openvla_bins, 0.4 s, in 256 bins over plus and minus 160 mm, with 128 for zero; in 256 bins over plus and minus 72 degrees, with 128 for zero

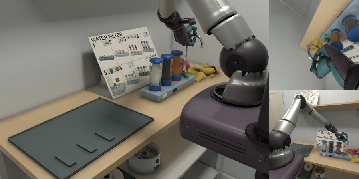R 291 -259 1177, 73 -26 64, -1 92 38, 0, tips 18 35 106, 19 54 109, 6 45 62, -10 43 56, -22 42 51. Base. Camera 484, 0 -92 -39

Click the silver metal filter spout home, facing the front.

128 128 128 129 128 128 0 128 128 128 128 128 128 128 128 128 128 128 128 128 128 128 128 128 128
